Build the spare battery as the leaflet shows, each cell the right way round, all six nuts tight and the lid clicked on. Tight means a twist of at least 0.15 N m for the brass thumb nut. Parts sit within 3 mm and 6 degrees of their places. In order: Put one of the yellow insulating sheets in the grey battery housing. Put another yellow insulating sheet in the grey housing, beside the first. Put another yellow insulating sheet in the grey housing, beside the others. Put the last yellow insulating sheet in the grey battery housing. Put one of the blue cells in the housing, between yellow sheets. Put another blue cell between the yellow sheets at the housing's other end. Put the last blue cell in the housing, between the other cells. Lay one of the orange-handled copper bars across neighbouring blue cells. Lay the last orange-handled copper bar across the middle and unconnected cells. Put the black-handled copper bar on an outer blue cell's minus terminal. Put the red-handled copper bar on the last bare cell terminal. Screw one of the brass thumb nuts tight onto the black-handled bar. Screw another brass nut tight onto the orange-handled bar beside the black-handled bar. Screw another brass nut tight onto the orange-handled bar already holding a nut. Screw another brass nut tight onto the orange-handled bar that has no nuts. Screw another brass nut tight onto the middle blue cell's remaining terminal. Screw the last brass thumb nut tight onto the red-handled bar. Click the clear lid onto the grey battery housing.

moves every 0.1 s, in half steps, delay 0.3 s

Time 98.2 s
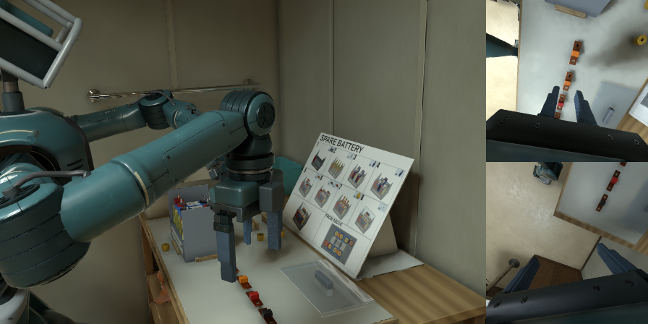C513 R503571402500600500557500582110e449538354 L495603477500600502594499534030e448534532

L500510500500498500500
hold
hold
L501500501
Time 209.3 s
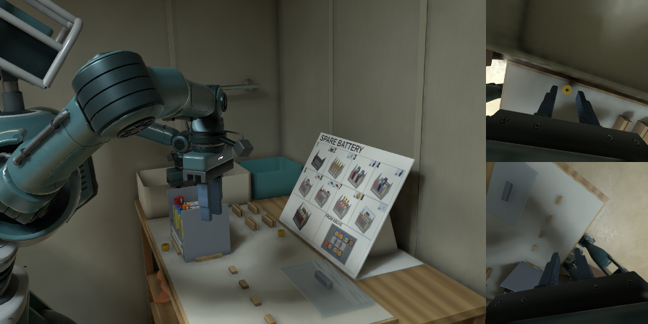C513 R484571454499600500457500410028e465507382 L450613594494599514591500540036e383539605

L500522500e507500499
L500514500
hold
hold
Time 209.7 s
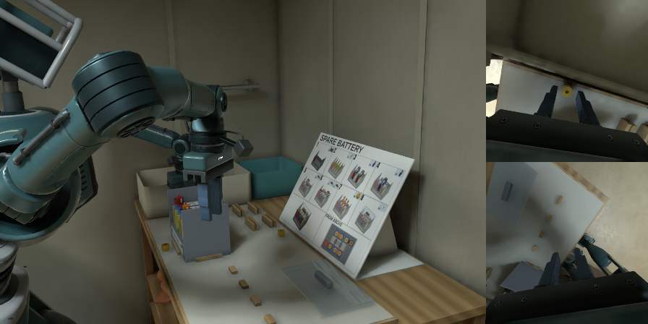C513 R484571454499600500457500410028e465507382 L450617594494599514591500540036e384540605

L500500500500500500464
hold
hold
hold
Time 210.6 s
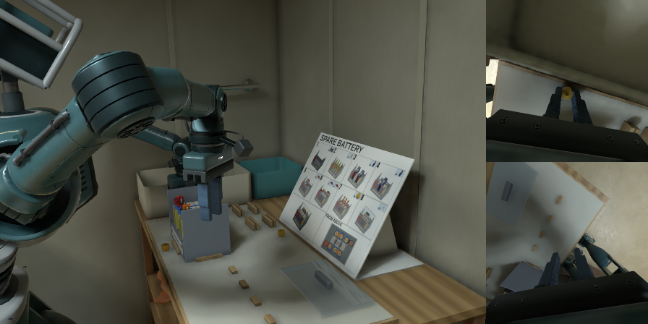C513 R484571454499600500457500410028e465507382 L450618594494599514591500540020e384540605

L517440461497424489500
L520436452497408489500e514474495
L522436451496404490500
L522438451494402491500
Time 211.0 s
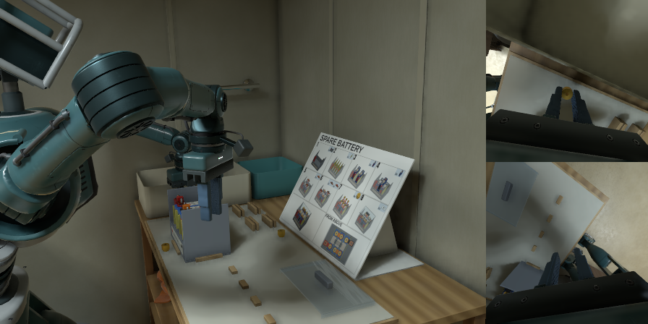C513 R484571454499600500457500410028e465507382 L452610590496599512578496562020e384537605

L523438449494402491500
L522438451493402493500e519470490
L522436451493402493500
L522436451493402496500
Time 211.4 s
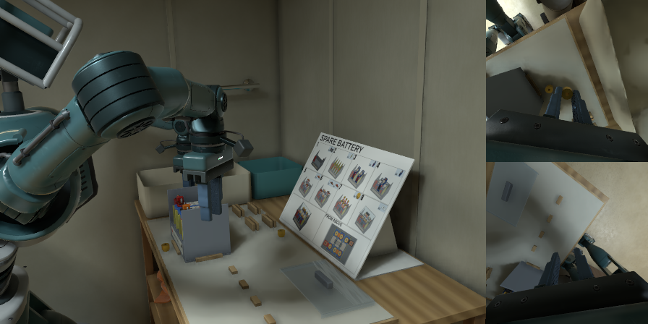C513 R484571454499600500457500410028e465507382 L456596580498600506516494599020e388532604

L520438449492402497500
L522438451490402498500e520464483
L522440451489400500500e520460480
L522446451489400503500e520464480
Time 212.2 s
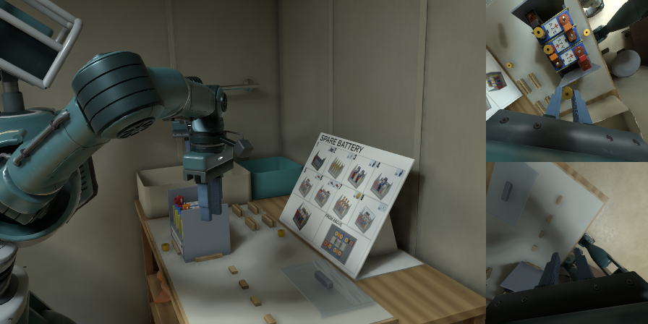C513 R484571454499600500457500410028e465507382 L466569557504600494403505522020e398517596

L509580477494456503500
L503570492497478500500
L500546497497492500500
L500524500
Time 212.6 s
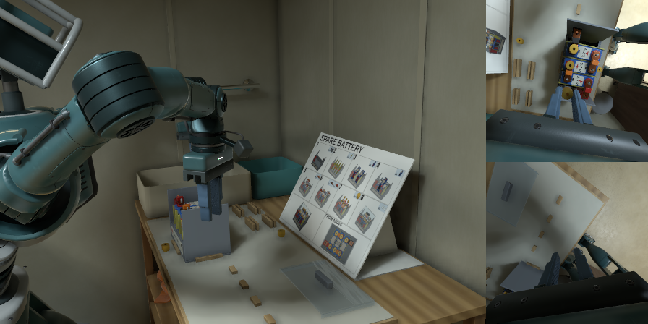C513 R484571454499600500457500410028e465507382 L469576548505599490407501463020e403518594

L500510500
L500502500
hold
hold
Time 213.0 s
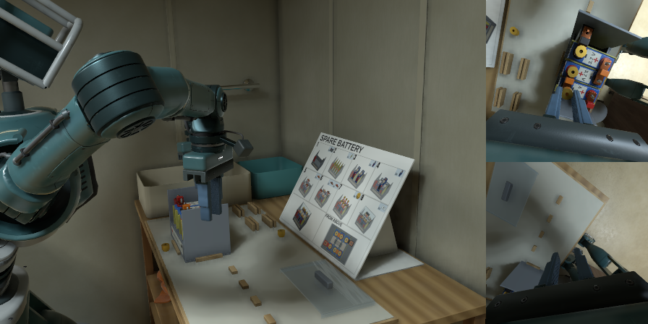C513 R484571454499600500457500410028e465507382 L470585548506599489410501457020e403521595

hold
L500500500
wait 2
L499504501
L499510501
L499512501
L500510500503500500500
L500506500
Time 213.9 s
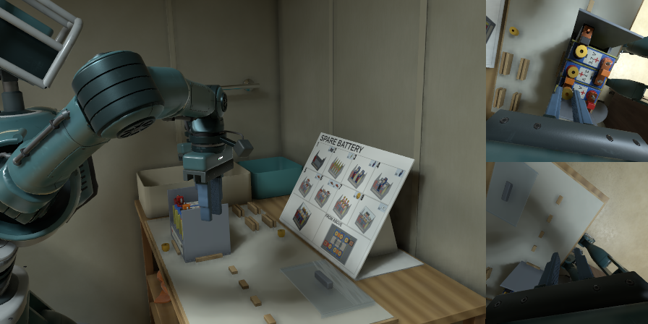C513 R484571454499600500457500410028e465507382 L469586548506599489410501457020e403521595

L500506500500500500500
hold
hold
hold
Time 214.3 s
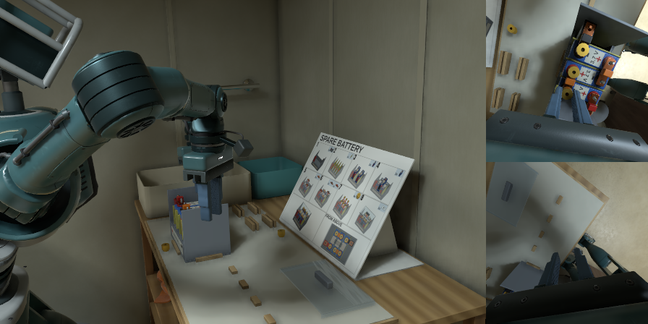C513 R484571454499600500457500410028e465507382 L469588548506599490410501457020e404522595

L500502500
L500506500500500500514
L500504500500500500508
hold
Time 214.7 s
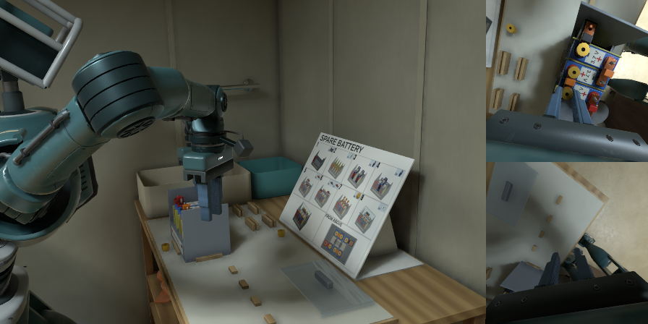C513 R484571454499600500457500410028e465507382 L469588548506599490410501457020e404522595

hold
L500500500
hold
hold
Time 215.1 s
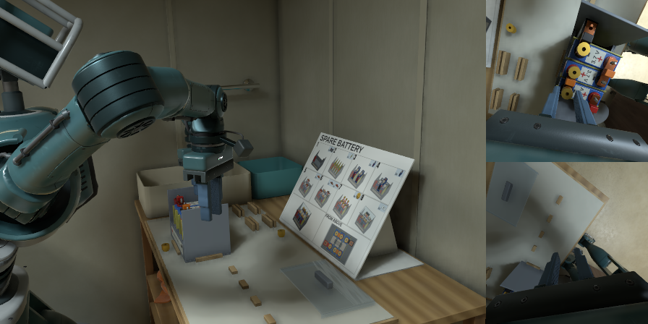C513 R484571454499600500457500410028e465507382 L469589548506599490410501457028e404522595

L500500500504492504500
L500498500508486506500
L500498500511484506500e516480485
L500500500511484506500
L500500500510484507500
L500498500508484506500
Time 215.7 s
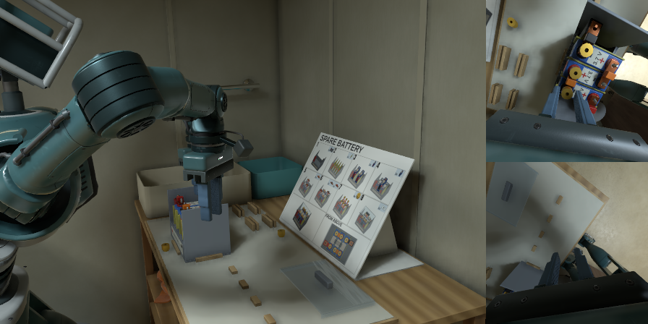C513 R484571454499600500457500410028e465507382 L469589548504600495414501450028e406520593

L500498500506490503500
hold
hold
L500500500500500500472
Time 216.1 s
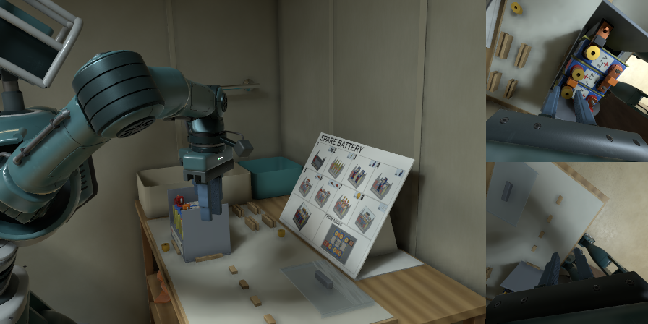C513 R484571454499600500457500410028e466507382 L469588548500600502419501441028e409518591

hold
hold
hold
hold
hold
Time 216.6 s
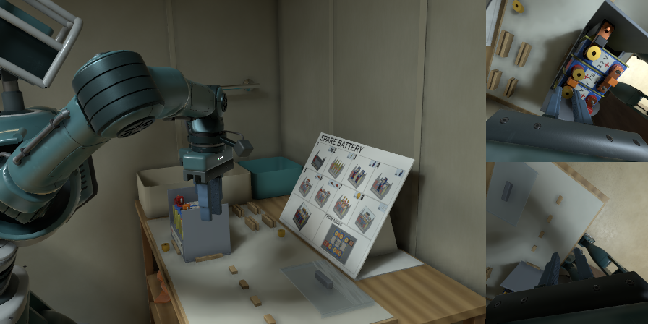C513 R484571454499600500457500410028e466507382 L469588548500600502420501441020e409518591

L500500500500546500500
L500500500500594500500e500508503
L500500500500608500500
L500500500500608500500
L500500500500610500500
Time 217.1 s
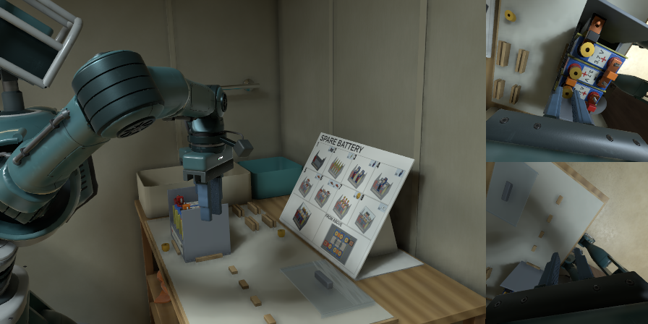C513 R484571454499600500457500410028e465507382 L469588548500600502404501472019e409519591

L499500501500610500500e500508503
L499500501500610500500
L499502501501610501500
L499502501501610501500
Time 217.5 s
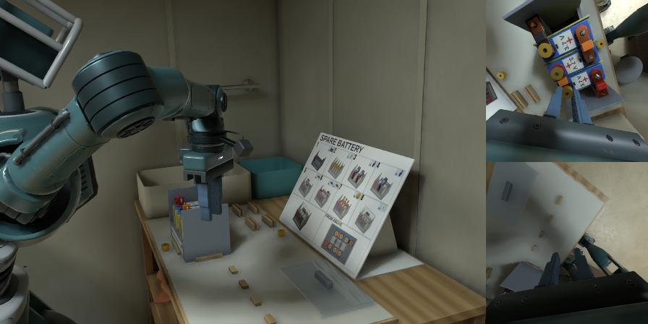C513 R484571454499600500457500410028e465507382 L470589548501600502415500552019e410522592

L499502501500610500500e500508503
L499502501501610501500
L499502501501610501500
L497502503501608501500e500510503
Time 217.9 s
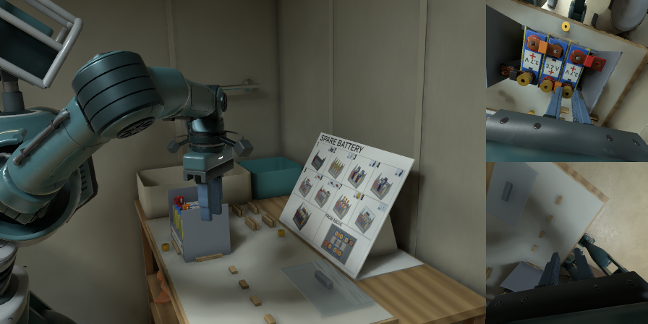C513 R484571454499600500457500410028e465507382 L470589548501600502482498598019e410525593

L497502503501608501500
L497502503501610501500
L497502503501610501500e503508500
L499502504501610501500
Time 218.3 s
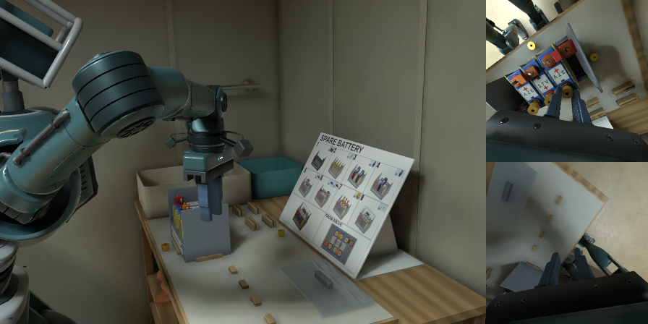C513 R484571454499600500457500410028e465507382 L470589548501600502560498580019e410527594

L499502504501608501500e503508500
L499502504501608501500
L499502504501608501500e499502501
L499502504501610501500
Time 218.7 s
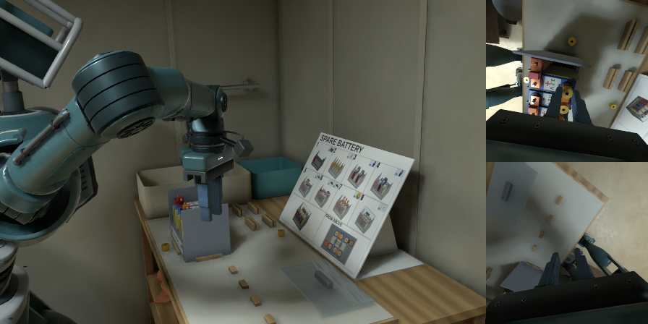C513 R484571454499600500457500410028e465507382 L470589548501600502600499508019e410529594

L500502503501610501500
L500502503501610501500
L499502504501608501500e499502501
L499502504501608501500
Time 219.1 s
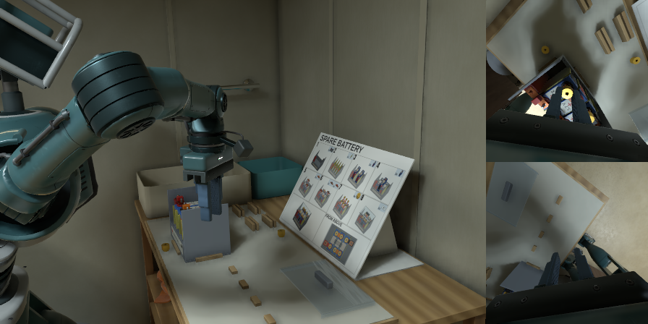C513 R484571454499600500457500410028e465507382 L469589548501600502573501431019e410531595

L500502503501602501514
L500502503501564501509
hold
hold
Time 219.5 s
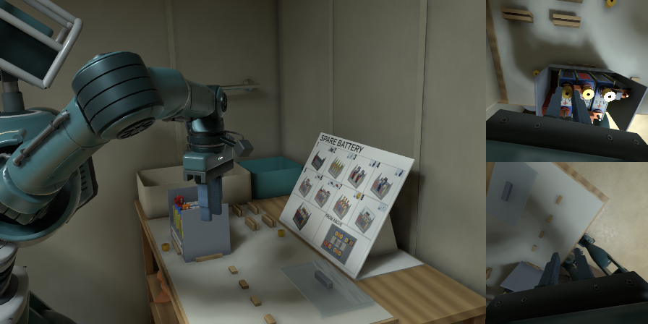C513 R484571454499600500457500410028e465507382 L469589548500600502500502400022e410533595

hold
hold
L500498500500454500500e497488500
L500498500500410500500
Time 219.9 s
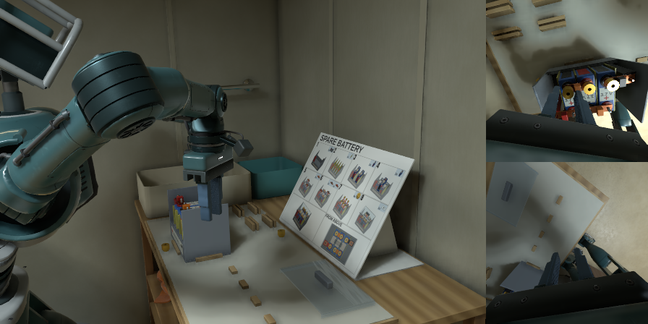C513 R484571454499600500457500410028e465507382 L469589548500600502491502400028e410533595

L500498500501396499500
L500502500501392499500
L500500500500392500500e499490499
L499500499499394499500
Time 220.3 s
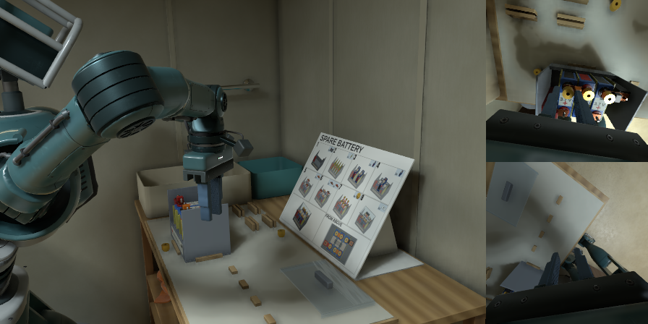C513 R484571454499600500457500410028e465507382 L469589548500600503544502410028e410531594

L501498499501394499500
L500500500500392500500e499488499
L500500500500392500500
L500500500500394500500
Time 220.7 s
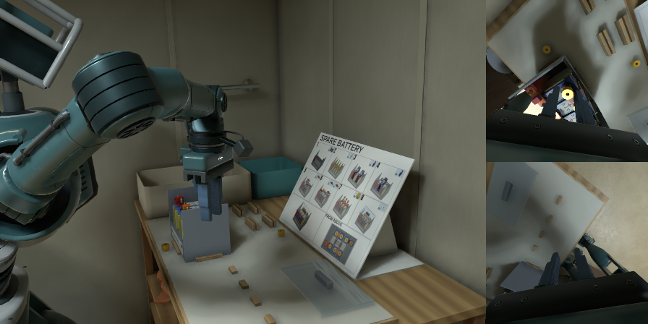C513 R484571454499600500457500410028e465507382 L469589548500600503596500470028e410530594

L501500499500392500500
L501500499500392500500e500488497
L500500500500394500500
L500500500500394500500
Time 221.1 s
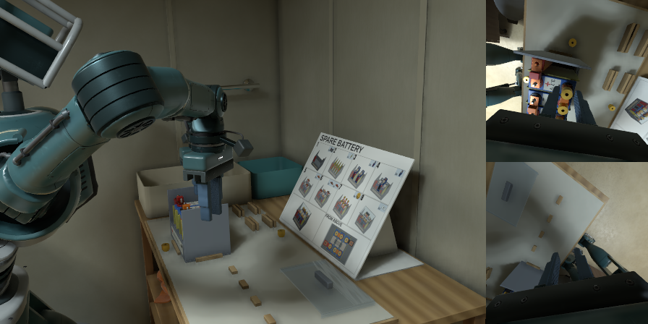C513 R484571454499600500457500410028e465507382 L470589548500600502587499550028e410528594

L500500500500392500500e496486499
L500500500501394499500
L499500499501394499500
L499500499500394500500
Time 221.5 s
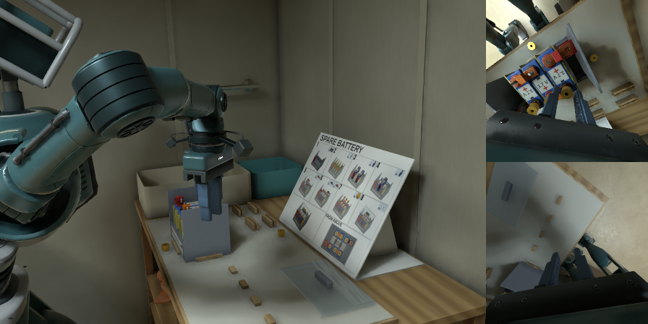C513 R484571454499600500457500410028e465507382 L470589548500600502523498597028e410526593

L500500500499392499500e499486496
L501500499499392499500
L501498499500394500500
L500500500500394500500e499484496
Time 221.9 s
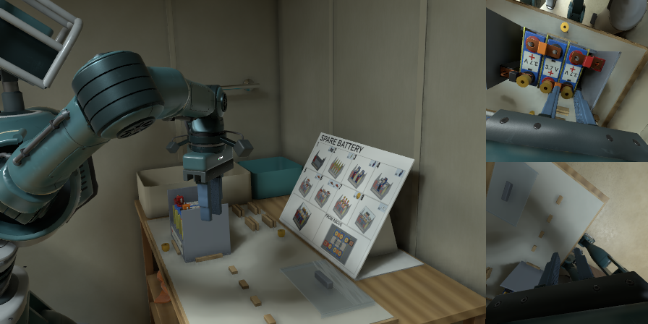C513 R484571454499600500457500410028e465507382 L469589548500600502444498583028e410523593

L500500500500392500500
L500500500500392500500
L500500500500394500500e499486496
L501500499499400499500
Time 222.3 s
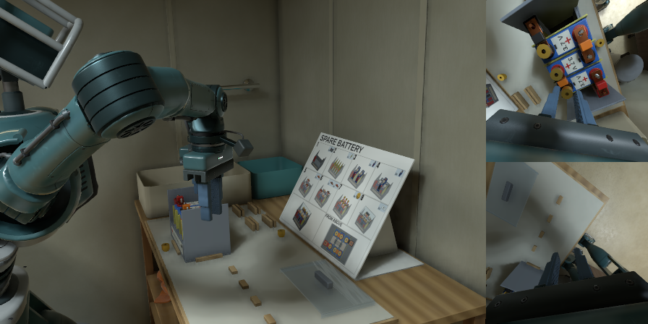C513 R484571454499600500457500410028e465507382 L470589548500600502401500516028e410520592

L501500499500440500500
L500500500500480500500
hold
L500500500500500500472
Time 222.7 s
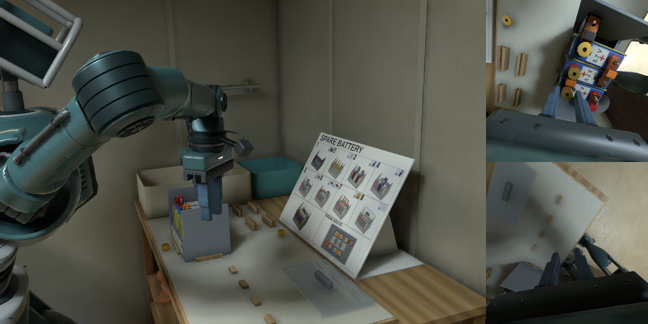C513 R484571454499600500457500410028e466507382 L470589548500600502413501451028e410518591

L500500500
hold
hold
hold
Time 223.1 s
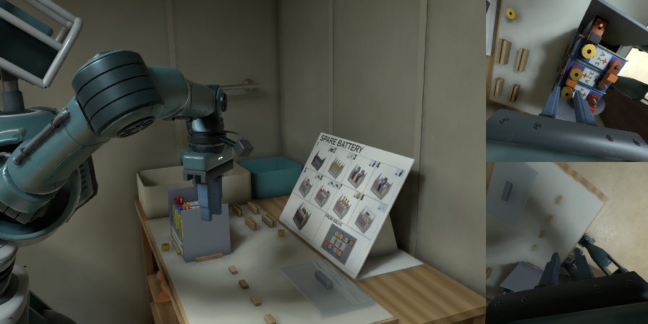C513 R484571454499600500457500410028e466507382 L470589548500600502414501450023e410518591

hold
L500500500500546500500
L500500500500594500500e499510504
L499500501500608500500
L499500501500608500500
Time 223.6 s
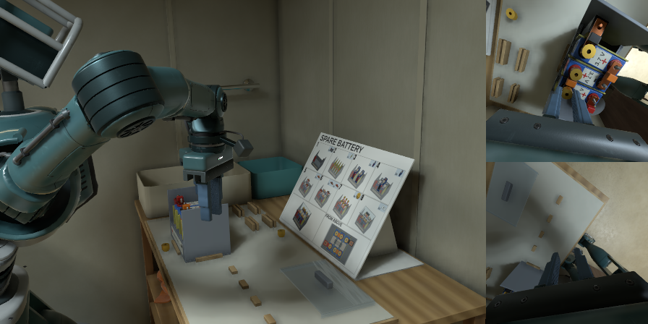C513 R484571454499600500457500410028e465507382 L470589548500600502407501462020e410519591

L501500501500610500500e501510504
L501500501500610500500
L501500501500610500500
L501500501500608500500e500510503
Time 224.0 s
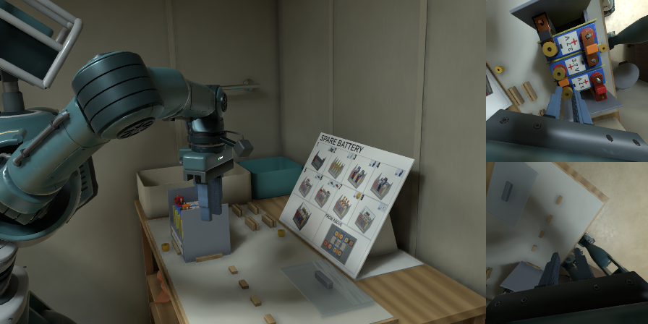C513 R484571454499600500457500410028e465507382 L469589548500600502410499543020e410522592

L501500501500608500500
L501500501500610500500
L501500501500610500500e500508503
L501500501500608500500
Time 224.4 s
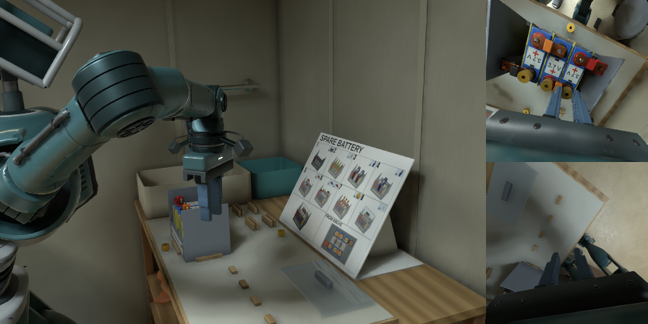C513 R484571454499600500457500410028e465507382 L469589548500600502471498596020e410525593

L501500501500608500500
L501500501500610500500e500510503
L500500500500610500500
L500500500500610500500e497504503
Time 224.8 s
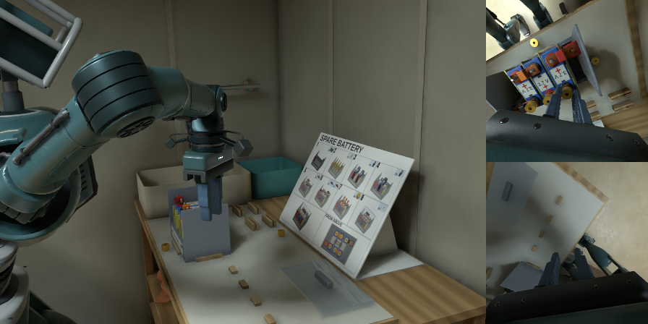C513 R484571454499600500457500410028e465507382 L469589548500600502552498585020e410527594

L500500500500608500500
L500500500500608500500
L500500500499610501500e501508501
L499500501500610500500
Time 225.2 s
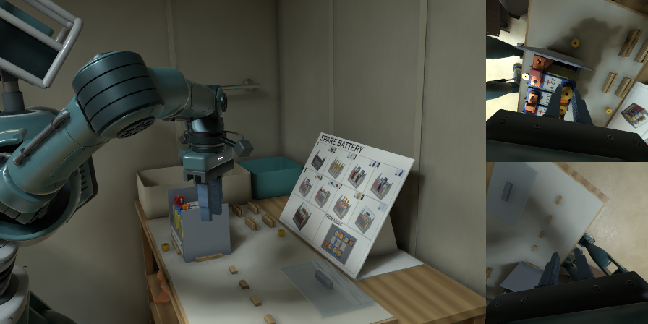C513 R484571454499600500457500410028e465507382 L470589548501600502598499518020e410529594

L499500501500608500500
L499500501501608501500e500502500
L499500501501610501500
L499500501501610501500
